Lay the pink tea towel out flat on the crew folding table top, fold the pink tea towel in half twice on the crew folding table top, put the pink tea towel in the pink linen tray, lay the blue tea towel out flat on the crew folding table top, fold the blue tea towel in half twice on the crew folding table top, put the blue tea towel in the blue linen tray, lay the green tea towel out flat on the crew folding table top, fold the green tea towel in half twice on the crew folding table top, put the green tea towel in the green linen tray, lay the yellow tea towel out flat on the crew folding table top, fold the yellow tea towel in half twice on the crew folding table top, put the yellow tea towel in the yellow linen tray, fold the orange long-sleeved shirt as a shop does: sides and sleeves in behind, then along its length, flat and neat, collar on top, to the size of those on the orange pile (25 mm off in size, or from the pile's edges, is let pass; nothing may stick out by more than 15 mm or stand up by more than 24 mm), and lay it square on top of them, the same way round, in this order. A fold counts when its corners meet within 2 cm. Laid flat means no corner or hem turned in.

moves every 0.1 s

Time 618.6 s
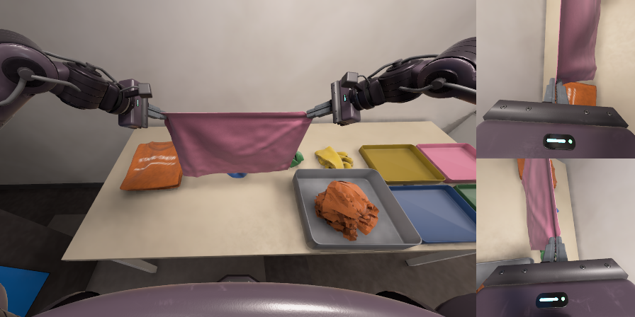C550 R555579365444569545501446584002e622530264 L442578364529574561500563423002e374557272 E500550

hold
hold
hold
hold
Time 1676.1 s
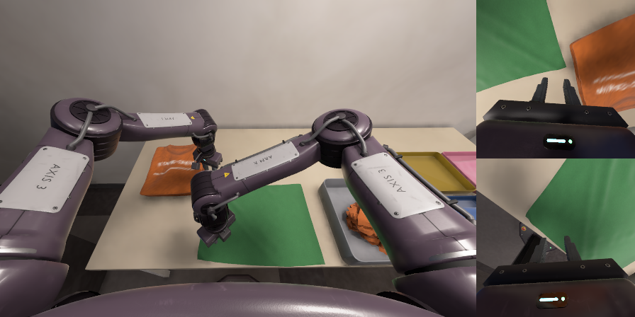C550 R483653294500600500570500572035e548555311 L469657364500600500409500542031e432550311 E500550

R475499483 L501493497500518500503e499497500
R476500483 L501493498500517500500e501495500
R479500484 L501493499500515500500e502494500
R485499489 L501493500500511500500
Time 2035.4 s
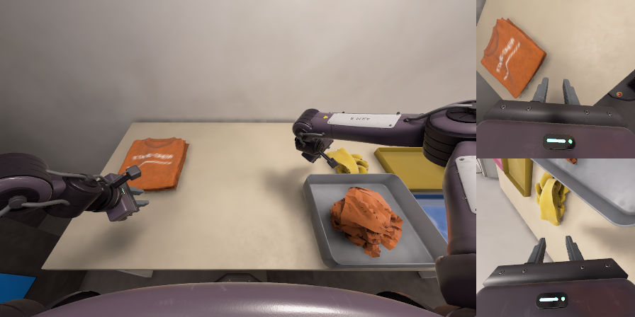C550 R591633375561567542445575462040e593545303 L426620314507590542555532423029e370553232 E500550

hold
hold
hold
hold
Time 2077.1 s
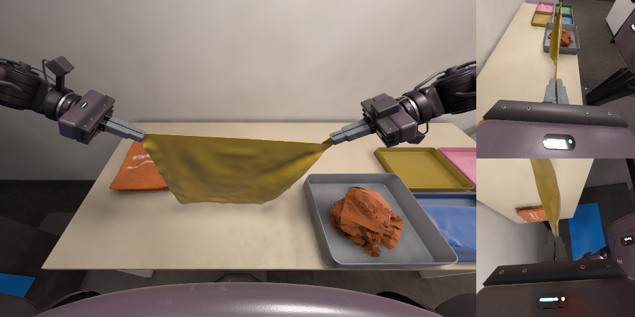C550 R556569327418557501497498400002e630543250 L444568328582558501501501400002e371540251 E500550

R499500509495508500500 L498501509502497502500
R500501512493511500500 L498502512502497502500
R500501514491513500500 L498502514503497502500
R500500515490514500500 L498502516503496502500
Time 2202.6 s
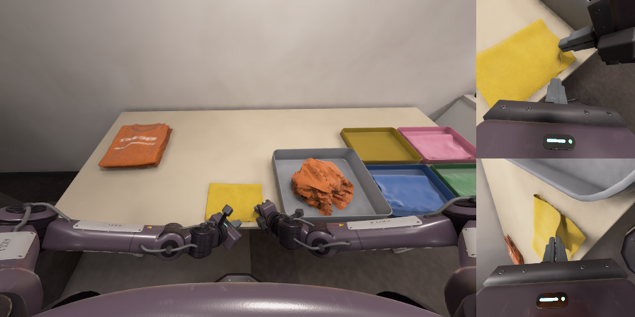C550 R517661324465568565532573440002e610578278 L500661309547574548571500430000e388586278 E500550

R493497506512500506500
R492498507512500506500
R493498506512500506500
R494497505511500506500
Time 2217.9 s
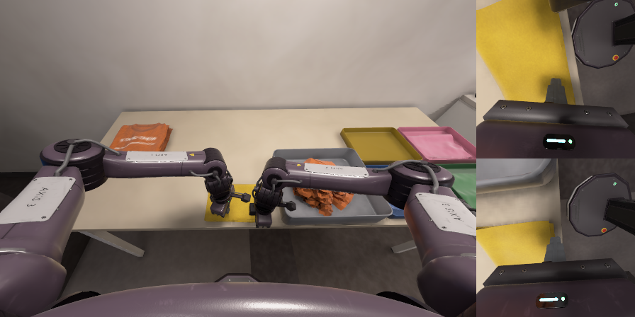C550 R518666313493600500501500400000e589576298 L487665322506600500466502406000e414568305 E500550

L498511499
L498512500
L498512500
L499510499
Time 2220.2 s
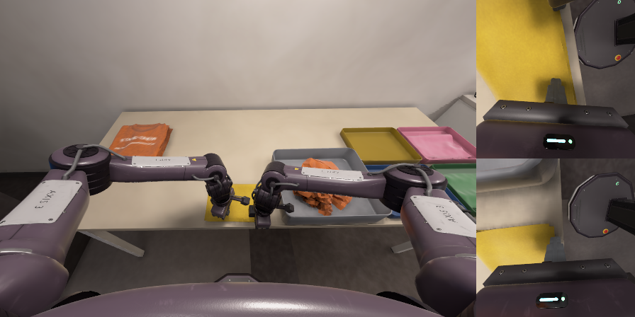C550 R518671314493600500501500400000e588578298 L487671323506600500466503406000e415571305 E500550

hold
L497504499
hold
L496504498
L495504498
L494504498
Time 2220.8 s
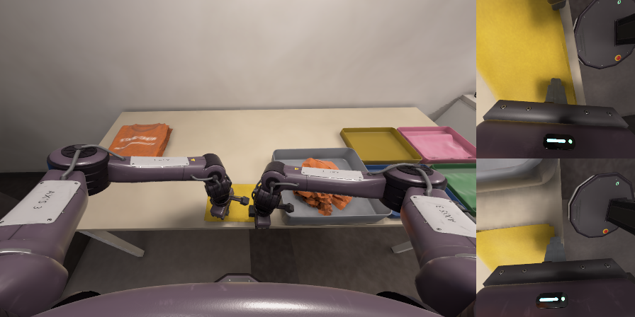C550 R517671314493600500501500400000e587578298 L486671322507600500466503406000e414571305 E500550

L494504498
L494504498500500500500
R500505499
hold
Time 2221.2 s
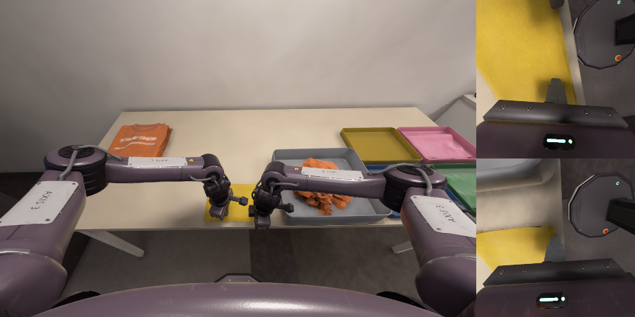C550 R517671314493600500501500400000e587578298 L486671322507600501466503406000e413571305 E500550

hold
hold
R500504499
R500502499
R500499499
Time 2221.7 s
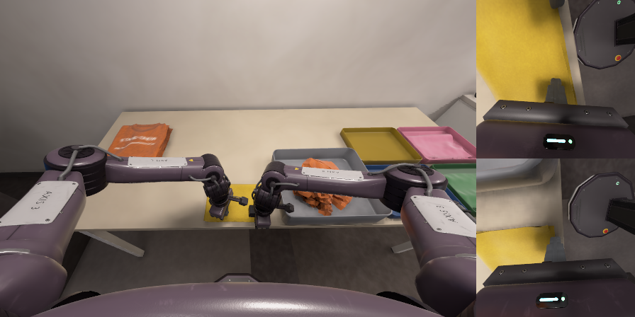C550 R517671314493600500501500400000e588578298 L486671322507600501466503406000e413571304 E500550

R500497499 L495503499
R499495500 L496502499
R498493500 L497497499
R498492499 L498492499
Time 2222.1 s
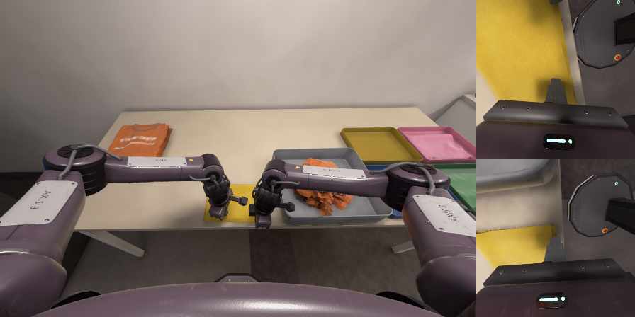C550 R518668313493600500501500400000e588577298 L485670322507600500466503406000e413571304 E500550

R499492500500499499500 L498489499500501500500
R499493502500497499500 L497489499500502500500
R498495506501492500500 L496492502501504500500
R497496509501488499500 L493496505501506501500
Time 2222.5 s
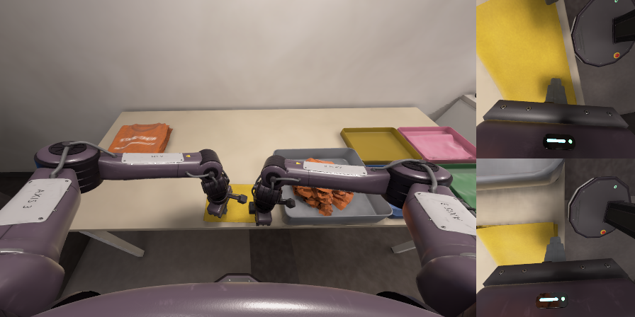C550 R518665315493600500507501400000e588576299 L485665322507600501463503407000e412568304 E500550

R496497512501486499500 L492498505501508501500e508491505
R496498513502484499500 L491499505501509501500
R496498514502483499500 L491498505501510501500
R496497513502483499500 L491498505501510500500
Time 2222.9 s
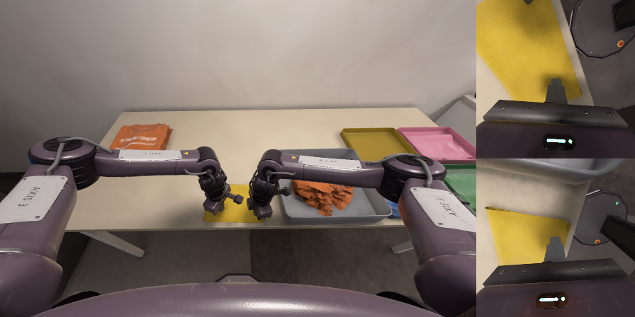C550 R516664321495600501530502405000e585573301 L481665325505600501451503413000e411566304 E500550

R496497513502483499500 L491498506502509500500
R497497513502484499500 L491499506502509501500
R497497514502484499500 L491499505501509501500
R497497513502484498500 L491498505501509501500
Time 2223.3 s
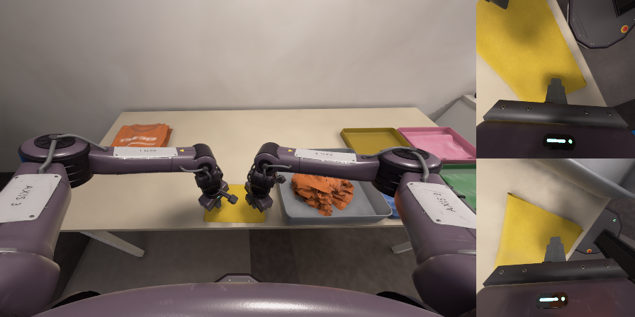C550 R516663326496600502550504414000e582571304 L478664327505600502441505420000e409563304 E500550

R496497512501484499500 L491498505501508501500
R496498511501486499500 L492498504501508501500
R498499508501490499500 L494499503501506500500
R499500505501494500500 L496500502501503500500
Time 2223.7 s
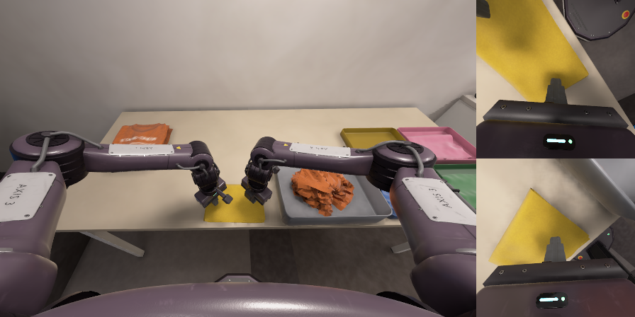C550 R514661332497600503569504428000e579569305 L475662330504600503431505428000e408562304 E500550

R499500502
L499501499
hold
hold
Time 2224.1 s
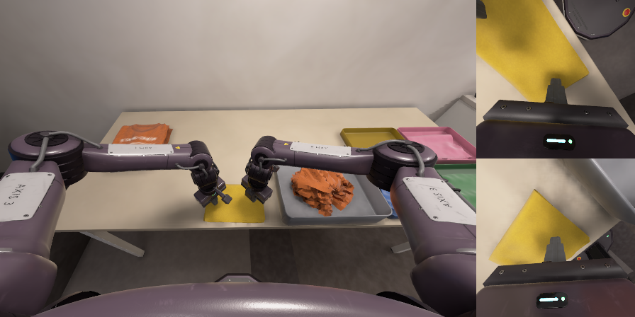C550 R514661333496600504571505430000e579568305 L475662330503600504430505429000e408561304 E500550

R499504499 L499503499
R499507500 L500506500
R499512500e503501499 L501511500
R499516500 L501514501
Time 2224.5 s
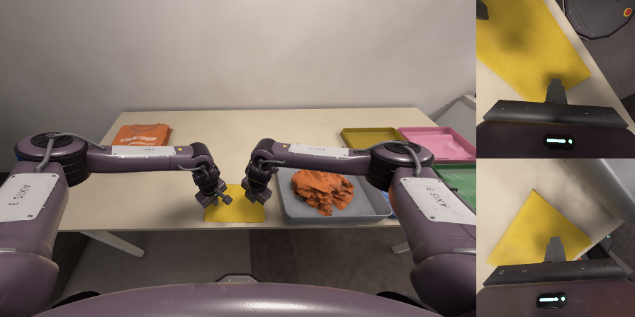C550 R514664333496600503571505430000e578569306 L475664330503600504430505429000e409563304 E500550

R499516500 L501514500
R499514500 L500513500
R499511500 L500511499
R499509499 L500508499
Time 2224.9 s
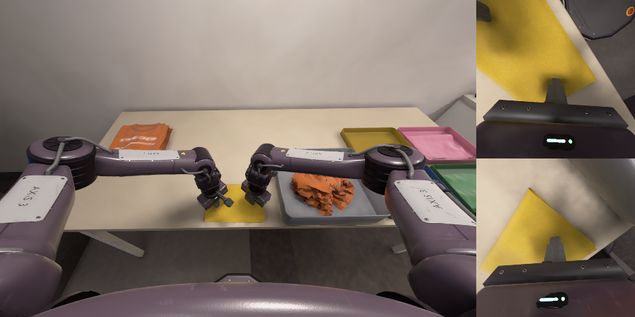C550 R514670333496600503571505430000e577571305 L476670330503600504430505429000e411566304 E500550

R499506499 L499506499
R499504500
L499502499
hold
hold
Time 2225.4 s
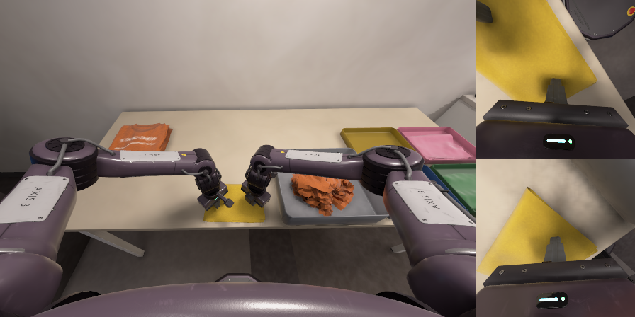C550 R514671333496600504571505430000e577572305 L476671331503600504430505429000e411566304 E500550

R499502499 L498502498500501500500
R499502497500501499500 L498502497
R499502494500502499500 L498502496500502500500
R499502491500502500500 L498502494500503500500
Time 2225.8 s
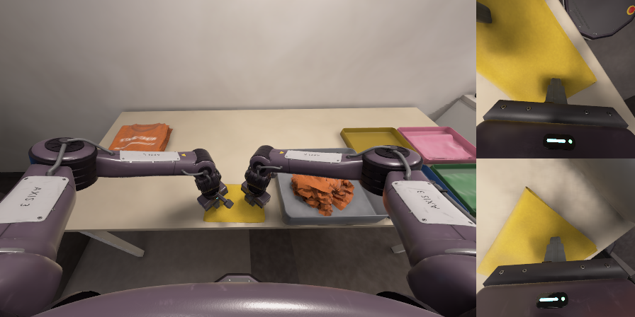C550 R514671332497600504570505429000e576572305 L476671330503600504429505430000e411566304 E500550

R499501489500502500500 L499502493500503500500
R499502488500503500500 L499502493500503500500
R500502489500503500500 L498502493500503500500
R500502489500503500500 L498502493500503500500e507497504
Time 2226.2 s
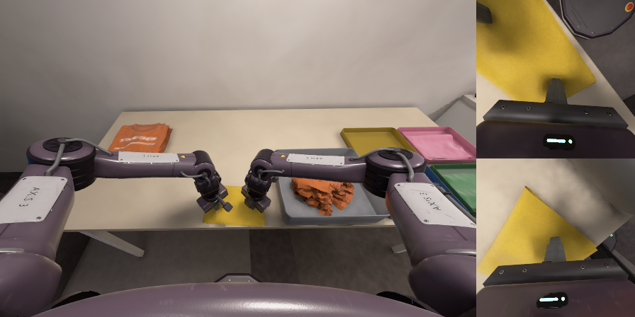C550 R514671328497600504567505426000e578573304 L476671328504600504426505433000e410566304 E500550

R499502490499503500500 L499502493500503500500
R499502490499503500500 L499502494499503500500
R499502492 L499502495
R499502494500501500500 L499502496500501500500
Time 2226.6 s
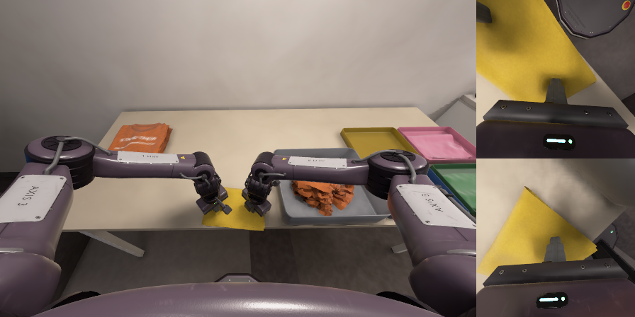C550 R514671325497600504564505423000e579574304 L476671326504600503423505436000e410565304 E500550

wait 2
L498503499
hold
R499501498 L498502499
R499499499 L498500499
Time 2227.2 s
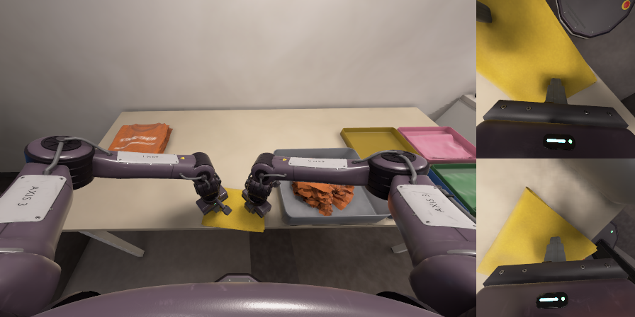C550 R514671324497600504564505423000e580574304 L476671326504600503423505436000e410565304 E500550

R499497499 L498498499
R499492499 L499493499
R499488498501500500514 L499489498500500499514
R500488493503500502510 L496489496500501499509
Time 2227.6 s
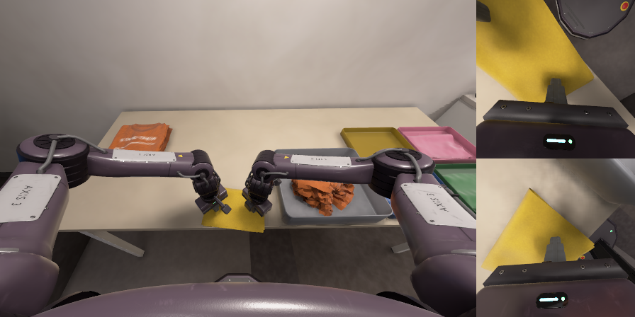C550 R515667324496600505564506423000e581572303 L476667325504600503423505436000e409563304 E500550

R501490488505501504525 L493491493501501499521
R503492484507501506500 L490492491501501499500
R503493481509501507531 L488494489501501499522
R502494479510501507500e537496477 L487495487
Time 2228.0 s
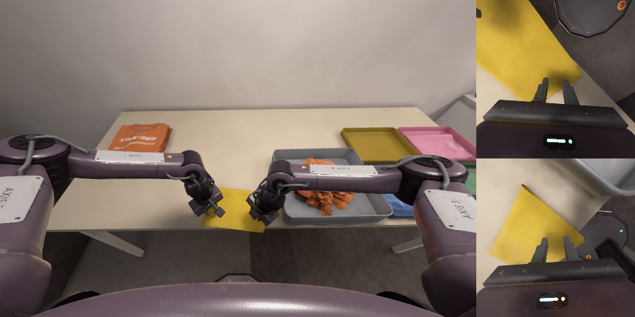C550 R516663317487598517561521424038e591572298 L472663321505600505422507438033e403561301 E500550

R501493479510501508526e536495475 L487495486501502499519
R501493479509501508500 L487496487
R502494480509502507505 L488497488500501499500
R501496486507501505500 L492497492500501499500
